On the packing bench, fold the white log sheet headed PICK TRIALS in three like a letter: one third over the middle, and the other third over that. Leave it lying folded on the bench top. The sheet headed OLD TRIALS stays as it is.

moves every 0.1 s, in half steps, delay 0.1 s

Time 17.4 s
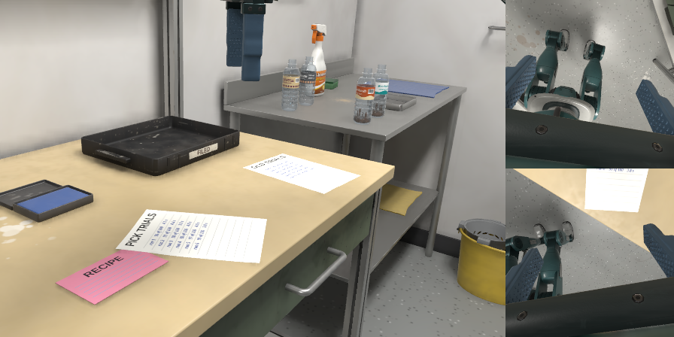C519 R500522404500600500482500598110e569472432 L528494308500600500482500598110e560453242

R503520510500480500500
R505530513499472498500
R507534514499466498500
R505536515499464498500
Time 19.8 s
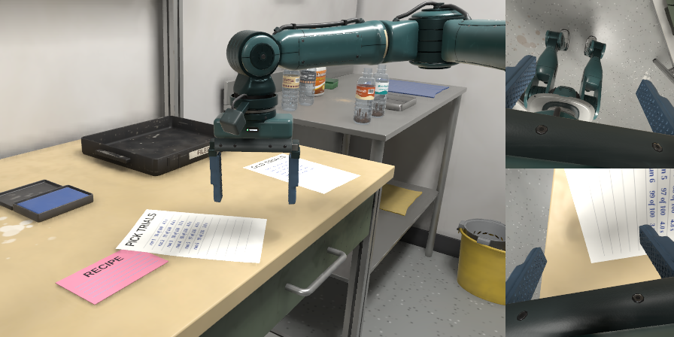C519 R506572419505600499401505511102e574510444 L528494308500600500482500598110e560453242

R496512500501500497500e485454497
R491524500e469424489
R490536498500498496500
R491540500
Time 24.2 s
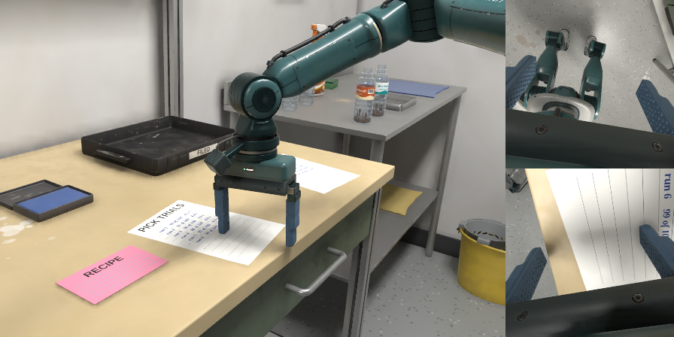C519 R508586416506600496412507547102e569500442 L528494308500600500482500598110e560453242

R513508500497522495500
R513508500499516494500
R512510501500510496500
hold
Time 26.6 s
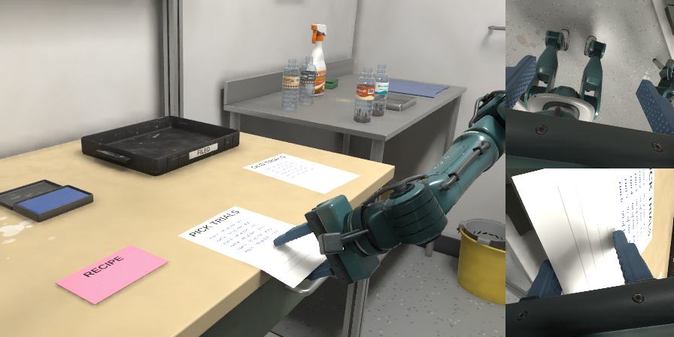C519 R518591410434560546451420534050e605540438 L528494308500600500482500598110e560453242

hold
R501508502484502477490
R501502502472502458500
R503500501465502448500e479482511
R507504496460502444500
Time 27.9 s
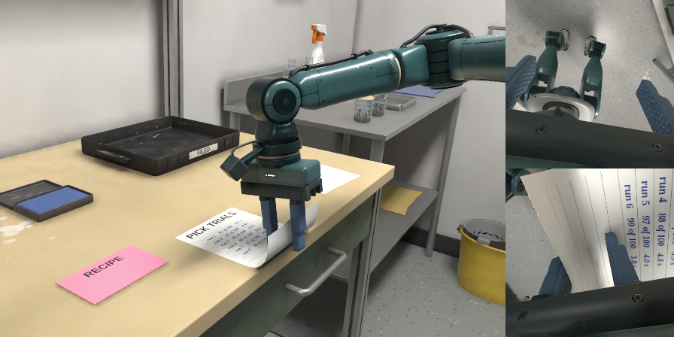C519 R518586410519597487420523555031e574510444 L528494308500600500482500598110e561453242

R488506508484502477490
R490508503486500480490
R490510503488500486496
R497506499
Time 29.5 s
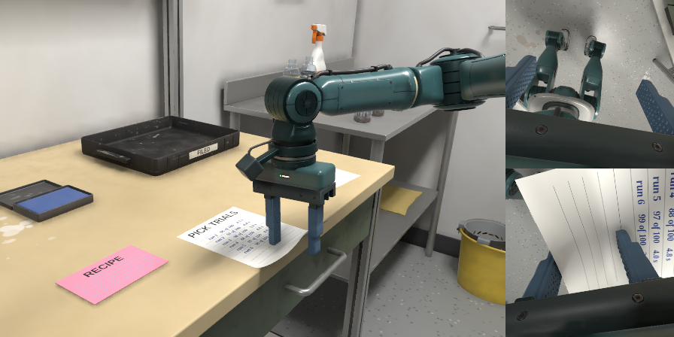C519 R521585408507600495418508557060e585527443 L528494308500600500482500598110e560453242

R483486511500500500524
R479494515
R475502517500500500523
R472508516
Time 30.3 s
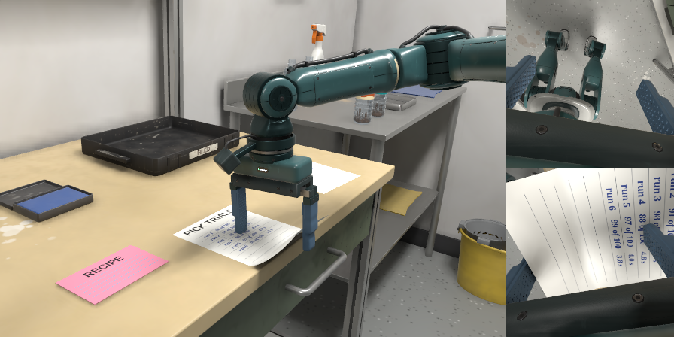C519 R514586413508600495418509557106e578517444 L528494308500600500482500598110e560453242

R495496503486498480490e437384487
R490492507480502474490
R488490506477500469490
R483494506476500467490
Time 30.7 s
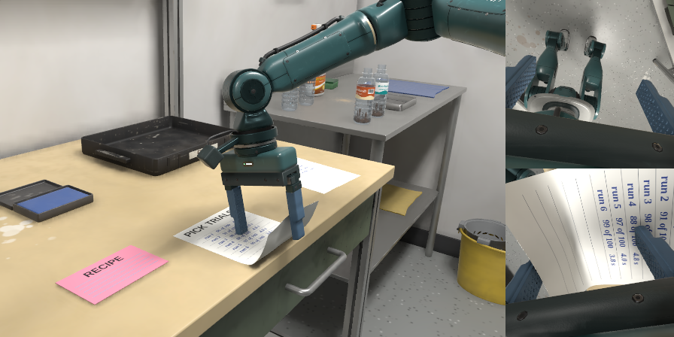C519 R512584415522596485421527555089e567499441 L528494308500600500482500598110e560453242

R482498505478500471490
R483504506484500481490
R488510506491498491490
R490518507501500502490
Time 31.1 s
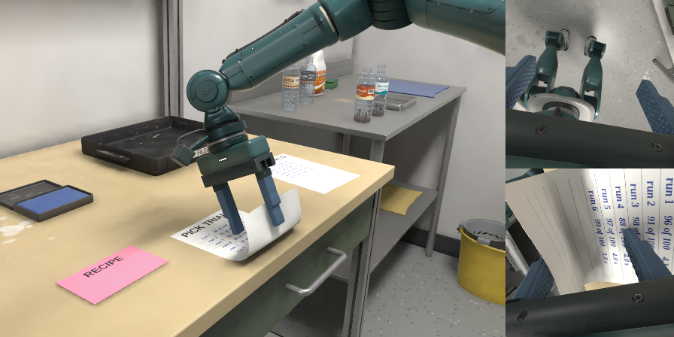C519 R508582417538588473427547551062e550495432 L528494308500600500482500598110e560453242

R493520508509500513490
R494522510517500525490
R498522510522500529490
R501520506522500529490
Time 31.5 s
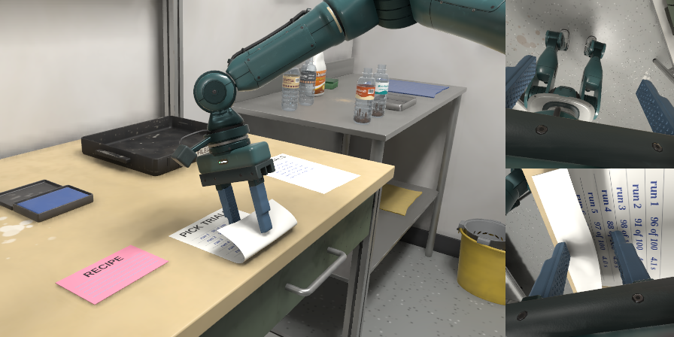C519 R506585418526595482422532554042e554494434 L528494308500600500482500598110e560453242

R502516504517500525491
R503512501513500516500
R503500501508500512500
R504484503507502510500e532514515
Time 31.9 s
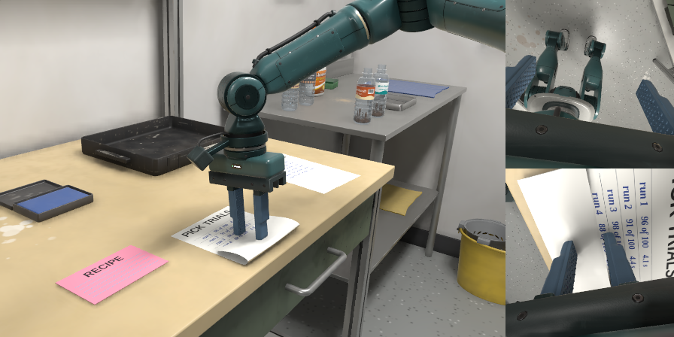C519 R506586419509599494418511556031e563496439 L528494308500600500482500598110e560453242

R499464503507508510540e533506512
R491452505505524506540e522496507
R488446506505544504540e512482501
R490442507506564504540e513466498
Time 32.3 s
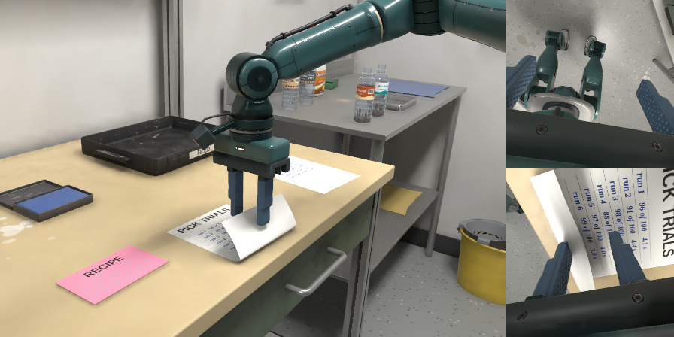C519 R504578419502600497426504567046e570497442 L528494308500600500482500598110e560453242

R504448498505576504540e513458495
R521466485504582503540e517452494
R535488476501582502500e516454492
R540502473500584500500e513458491
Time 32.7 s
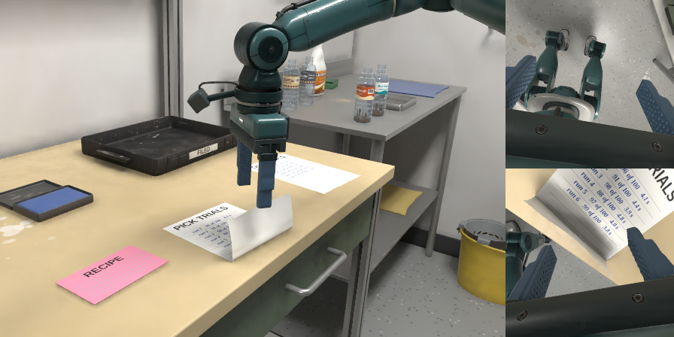C519 R507569418500600500474500597082e573488441 L528494308500600500482500598110e560453242

R535510476500584500500e506466490
R526520480498584501500e500480491
R518524486498576501500e495490494
R510522493498558501500
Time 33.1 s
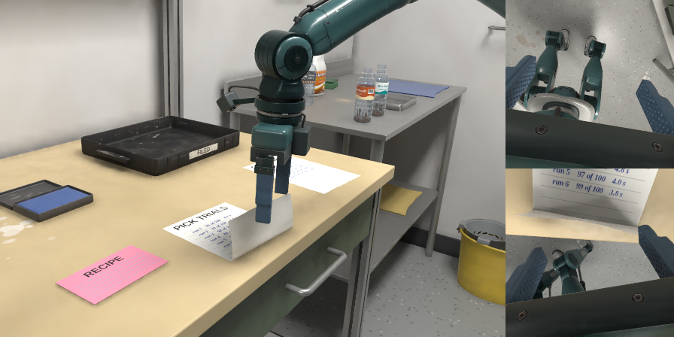C519 R514572413499600500536500593100e574481439 L528494308500600500482500598110e560453242

R504516498500538500500
R500508500500518500500
hold
hold
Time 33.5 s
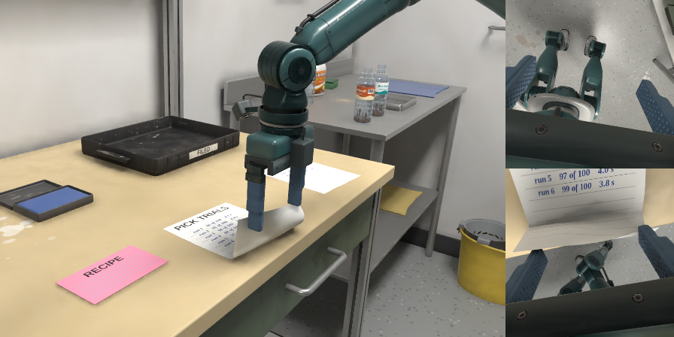C519 R515575412500600500557500582100e573481438 L528494308500600500482500598110e561453242

R500484500500500500504
R500468500
R498456501
R498454501499492498500
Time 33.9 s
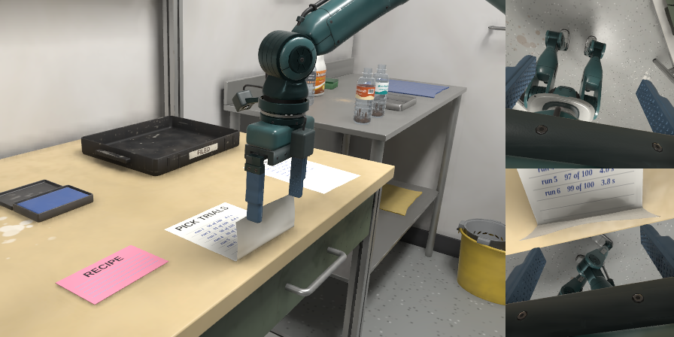C519 R515571412500600500558500582104e574479438 L528494308500600500482500598110e560453242

R495468503499462498500
R495488503500430500500
R495500503500416500500e502518508
R495502503502414499500
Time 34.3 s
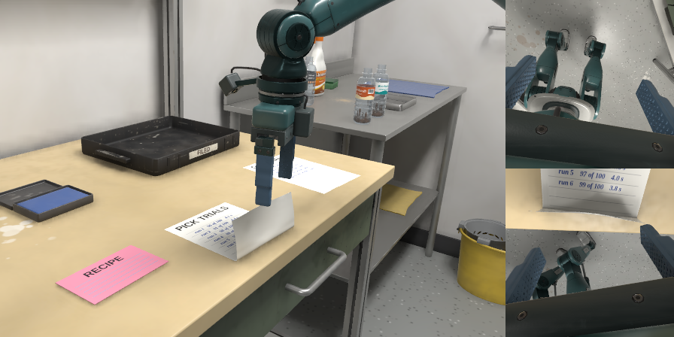C519 R513565413500600500517500599104e577479438 L528494308500600500482500598110e560453242

R492504502502414499500
R493504504499416498500
R493506504499416498500e499520507
R493506504500418500500e497514504
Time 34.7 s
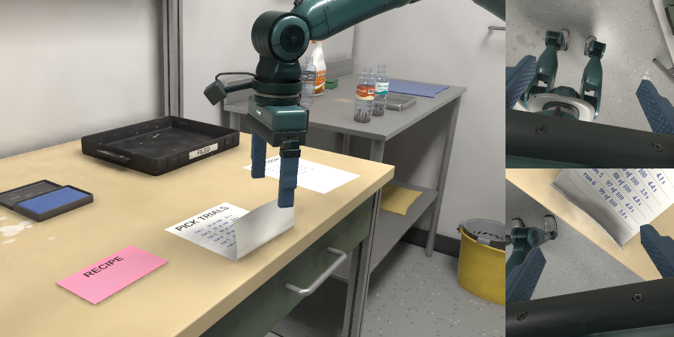C519 R512566414500600500455501589104e577484440 L528494308500600500482500598110e560453242

R495504503500432500500
R495502503500452500500
R496502502500476500500
hold
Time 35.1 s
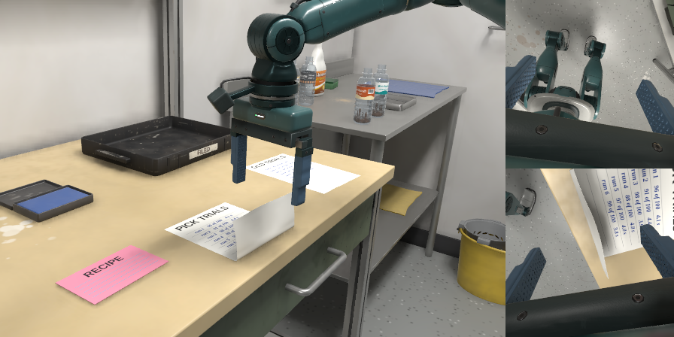C519 R511566414500600499425501567104e576486441 L528494308500600500482500598110e561453242

hold
R502500499501500502500
hold
R500498500
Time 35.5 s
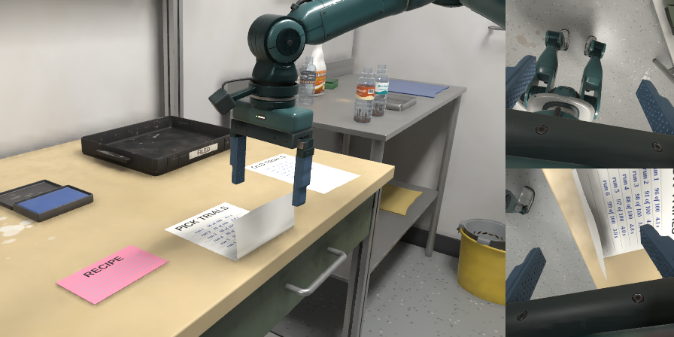C519 R511567414499600500425500566104e577486441 L528494308500600500482500598110e561453242

R496502502499500498496
R492518511498498496500
R488538520496494493500
R484558522494492492500
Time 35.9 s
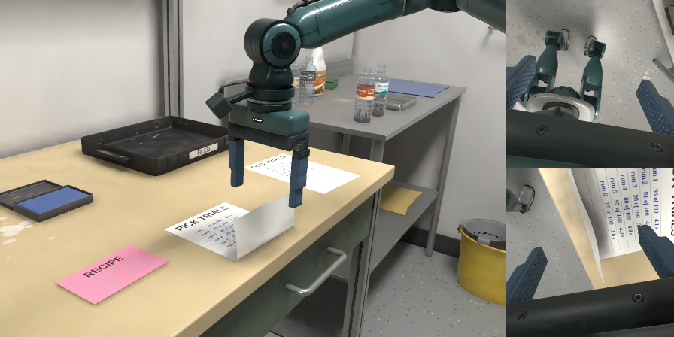C519 R510569416501600499424502565100e576488441 L528494308500600500482500598110e561453242

R487570522494494492500e491618513
R496564513495498494500e502618508
R501552506
R500536500500500500500
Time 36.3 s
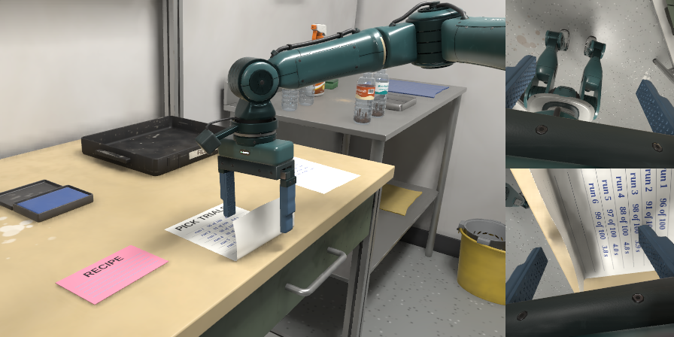C519 R507583419507600494422509561100e574510444 L528494308500600500482500598110e560453242

R500526500499500498497
R499510503492502488497
R502502504484502477496
R500502504480500474500
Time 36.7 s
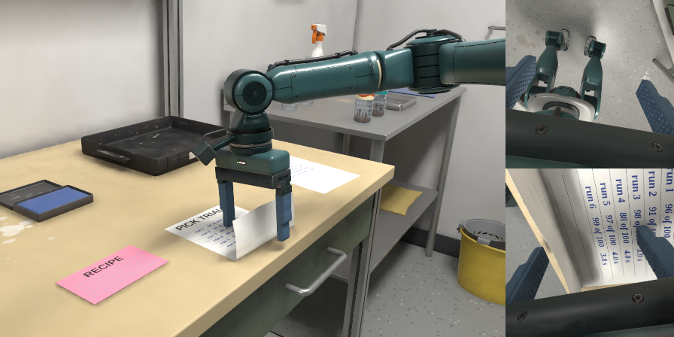C519 R506585419511599491422514562093e574520443 L528494308500600500482500598110e560453242

R500502504480500474493
R498506505484500477500
R497510504485500479490
R494514505486500482500e464520478
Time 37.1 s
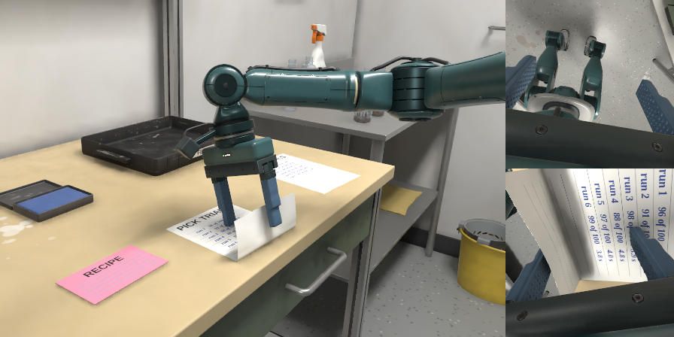C519 R505583421525595480426532559079e567531438 L528494308500600500482500598110e560453242

R496514505487500484489e466510482
R494518505491500487500e469510482
R496518505492498488490e474510484
R494520505497500495500e485504492
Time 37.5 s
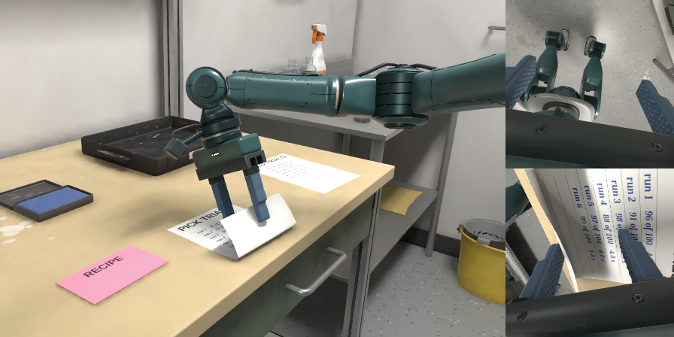C519 R502583423533591473429542556051e559533434 L528494308500600500482500598110e560453242

R496520505502500499490e497498499
R494524505508500507500e510494506
R496522505512500514494
R495524507517500520500
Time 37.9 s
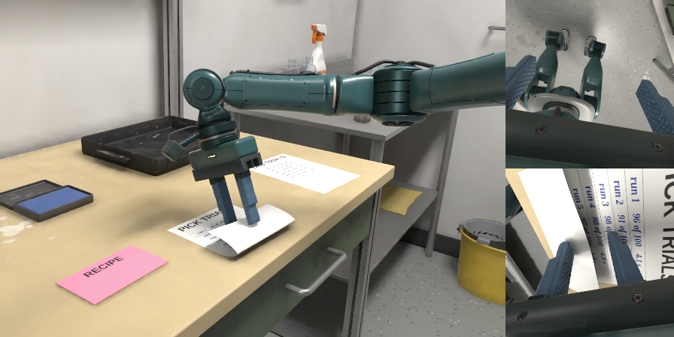C519 R501584424529593477427537558034e560532434 L528494308500600500482500598110e560453242

R496524506521500523497
R498522505521500523500
R499518503516500519500
R499516503511500512500
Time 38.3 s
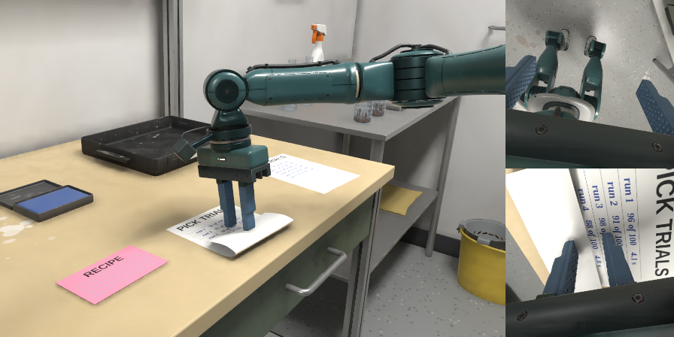C519 R500586424510599492422513561028e568524440 L528494308500600500482500598110e560453242

R501512502505500506500
R501494502505500504500
R498472501505502506540
R491452505504516507540
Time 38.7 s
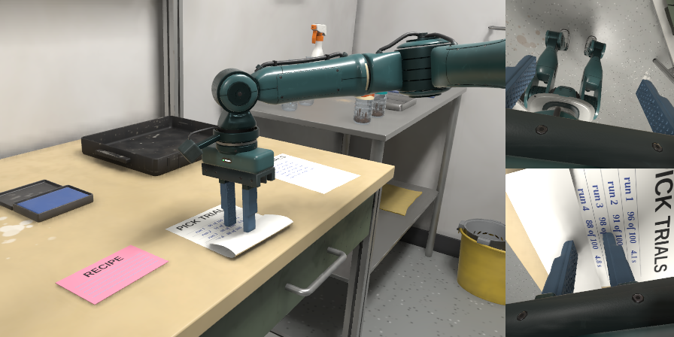C519 R500585424506600496422507562029e570521441 L527494308500600500482500598110e560453242

R488446508505534504540
R488438511505554504540
R494434505505568504540
R512450489504578503540
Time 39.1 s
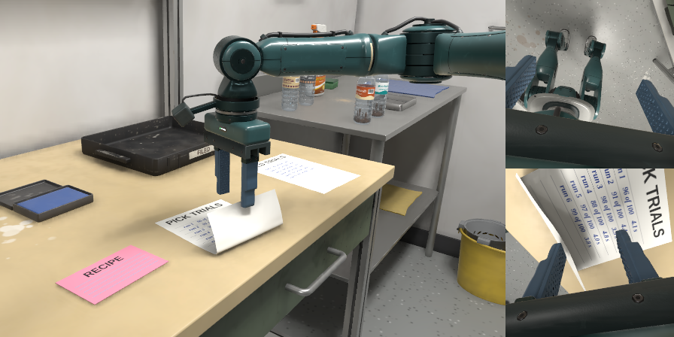C519 R498573426501600499444501583060e571516442 L527494308500600500482500598110e560453242

R529474474503584501535
R537492467500586500500
R540500468500586500500
R532504475500586500500
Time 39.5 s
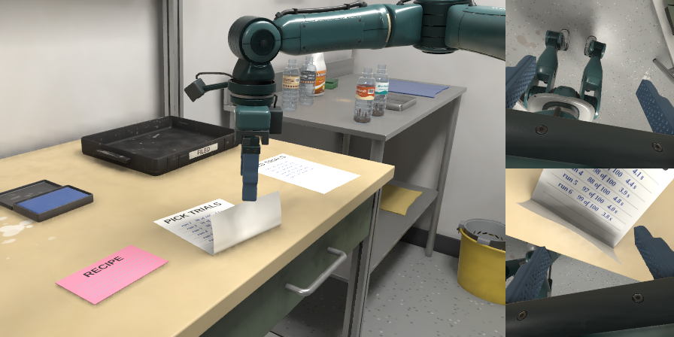C519 R504568421500600501504499600096e575504444 L528494308500600500482500598110e560453242

R522508482498582501500
R512510489498566501500
R504508495498548501500
R500504500500526500500
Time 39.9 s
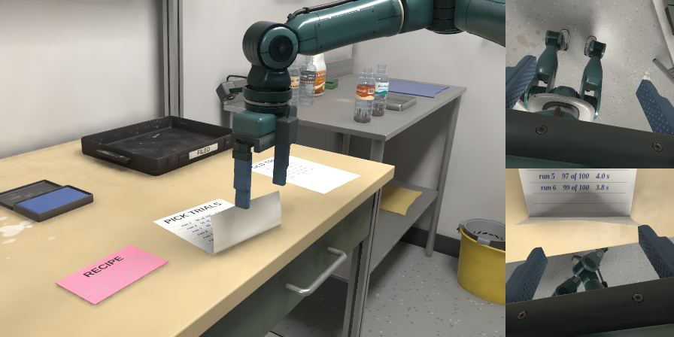C519 R509569418500600500559500581100e577496443 L528494308500600500482500598110e560453242

hold
R500500500
hold
R500500500500496500503
R496498500500480500500
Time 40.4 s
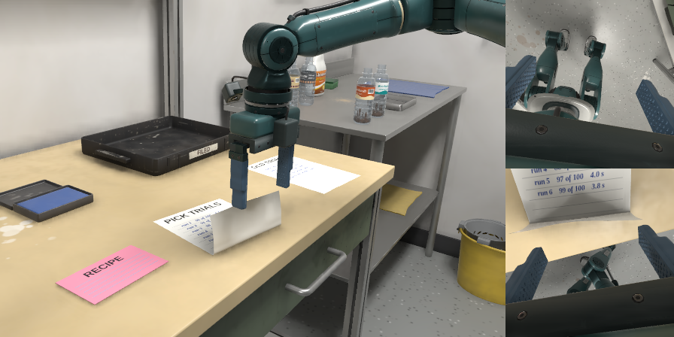C519 R509570418500600500561500579102e577497443 L528494308500600500482500598110e560453242

R491496500500458500500
R487494500499438498500
R483492502499426498500
R483494502500420500500
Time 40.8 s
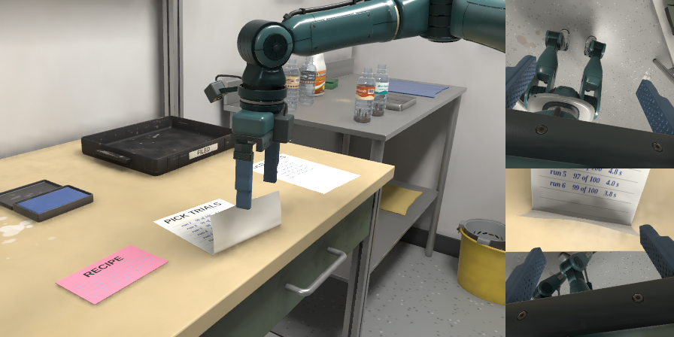C519 R507568418500600500530500596103e576500444 L528494308500600500482500598110e560453242

R484496504500418500500
R483500506497418499500
R480506510496418497500
R480518514494418496500
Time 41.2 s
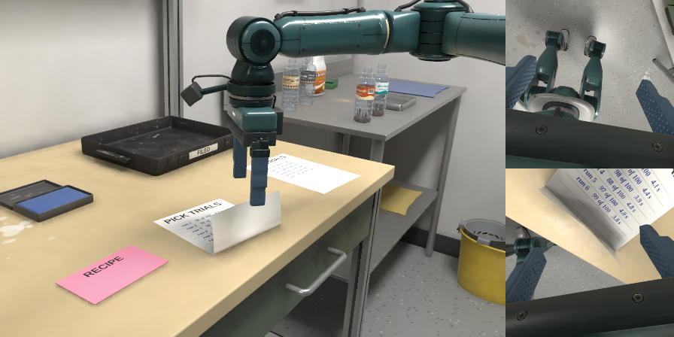C519 R503568419501600499469501595103e574507444 L528494308500600500482500598110e560453242

R483532515494424496500
R488552513494450496500
R493566508495478496500
R497560504496494497500
